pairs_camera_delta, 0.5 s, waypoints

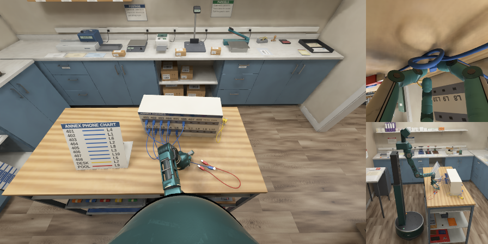R 39 212 882, 45 2 89, -21 -97 13, 22, tips 0 -8 153, 25 15 153, -18 10 153. Base. Head 0 50. Camera 833, 0 -64 -77

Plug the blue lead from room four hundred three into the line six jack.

position x=-1 y=+0 z=+2 rotation rx=+0.0 ry=-0.1 rz=+0.4 grip=+1 thumb thumb_x=+0 thumb_y=+0 thumb_z=+0 index index_x=+0 index_y=+0 index_z=+0 middle middle_x=+0 middle_y=+0 middle_z=+0 | base forward=+0 left=+0 turn_left=+0.0
